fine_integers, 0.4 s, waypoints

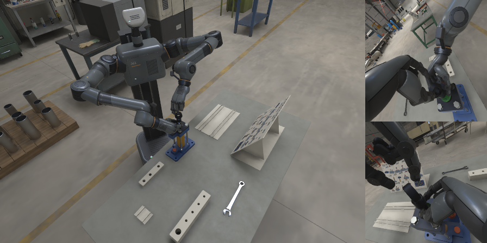R 566 50 1013, -42 72 -55, 90 41 -15, 8, tips 16 29 123, 25 62 124, 6 45 63, -14 43 56. L 565 54 1114, 3 -3 -100, -69 72 -4, 21, tips 17 -21 123, 26 -72 125, 6 -44 75, -13 -40 66. Base. Camera 1347 -204 1839, -67 24 -70, 39 92 -6
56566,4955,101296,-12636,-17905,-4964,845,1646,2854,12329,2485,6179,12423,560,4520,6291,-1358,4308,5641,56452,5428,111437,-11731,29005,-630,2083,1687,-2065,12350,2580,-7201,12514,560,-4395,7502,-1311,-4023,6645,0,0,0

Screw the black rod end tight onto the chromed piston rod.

56579,4984,101284,-12634,-17910,-4974,0,2304,5929,11137,2287,3400,11047,560,4529,6294,-1350,4318,5644,56455,5704,109925,-12988,28427,-664,2108,1696,-2040,12352,2636,-7217,12519,560,-4401,7471,-1313,-3948,6668,2,0,0
